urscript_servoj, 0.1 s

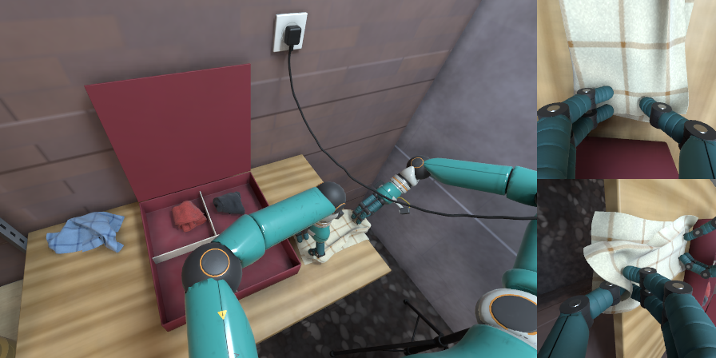R joints 86 104 -79 97 154 -60 -102, 461 -340 757, 3 72 -69, 3 69 72, 0, tips 0 -5 146, 12 4 147, -12 5 147. L joints 127 19 -84 79 94 -82 82, 467 -139 758, 3 -1 -100, -100 9 -3, 28, tips 0 23 145, 12 -22 147, -12 -22 147. Torso joints 309. Base. Camera 252 191 1447, 53 -39 -75, -51 -85 8
servoj([1.4946, 1.8152, -1.3799, 1.6977, 2.6827, -1.0406, -1.7733]) # right
rq_move(255) # right
set_thumb([0.000, -0.005, 0.146]) # right
set_index([0.012, 0.004, 0.147]) # right
set_middle([-0.012, 0.005, 0.147]) # right
servoj([2.2134, 0.3293, -1.4697, 1.3776, 1.6362, -1.4275, 1.4270]) # left
rq_move(198) # left
set_thumb([0.000, 0.023, 0.145]) # left
set_index([0.012, -0.022, 0.147]) # left
set_middle([-0.012, -0.022, 0.147]) # left
set_torso([0.309])
set_base([0.000, 0.000, 0.0000])

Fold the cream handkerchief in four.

servoj([1.5078, 1.8182, -1.3709, 1.7168, 2.6599, -1.0342, -1.7365]) # right
set_thumb([0.000, 0.007, 0.140]) # right
set_index([0.012, -0.005, 0.143]) # right
set_middle([-0.012, -0.005, 0.143]) # right
servoj([2.2095, 0.3297, -1.4763, 1.3818, 1.6291, -1.4245, 1.4291]) # left
rq_move(194) # left
set_thumb([0.000, 0.026, 0.147]) # left
